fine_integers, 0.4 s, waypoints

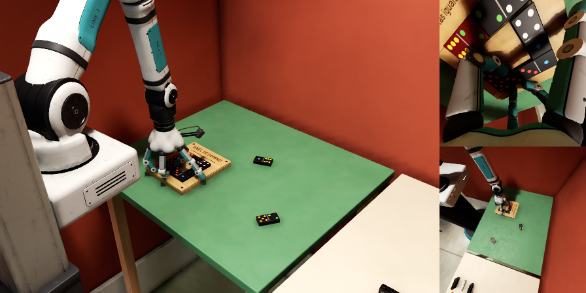R 422 97 777, -1 0 -100, -99 10 1, 34, tips 0 -26 132, 109 -35 133, 14 20 132, -14 20 133, -110 -36 132. Base. Camera -300 -720 1535, 64 55 -53, 63 -77 -3
42186,9739,77734,21040,-23275,-129,3404,0,-2576,13215,10919,-3547,13253,1406,2003,13237,-1427,2032,13255,-11034,-3593,13156,0,0,0

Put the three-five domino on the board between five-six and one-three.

42164,9701,77936,21039,-23275,-130,3581,0,-2590,13213,11069,-3597,13103,1507,2104,13237,-1529,2133,13255,-11134,-3593,13056,0,1,-1
